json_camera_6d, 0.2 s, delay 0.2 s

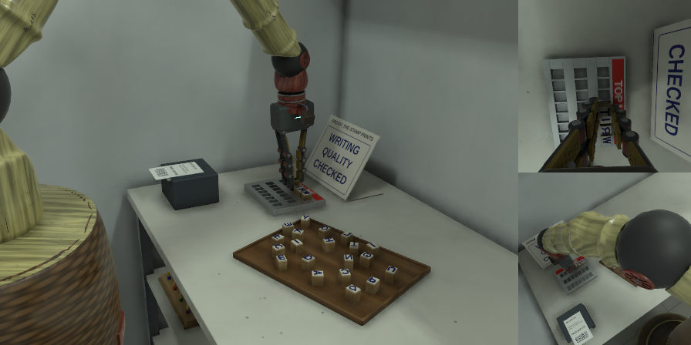R 84 6 1270, 5 92 39, 91 -21 36, 19. Base. Camera 531, 0 -93 -37
{"arm": {"position": [0.084, 0.006, 1.270], "rotation": [-0.414, -0.330, 0.848, 0.909, -0.205, 0.364], "gripper": 0.019}, "base": [0.000, 0.000, 0.000]}

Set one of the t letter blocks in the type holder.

{"arm": {"position": [0.084, 0.014, 1.274], "rotation": [-0.414, -0.326, 0.850, 0.909, -0.194, 0.369], "gripper": 0.009}, "base": [0.000, 0.000, 0.000]}
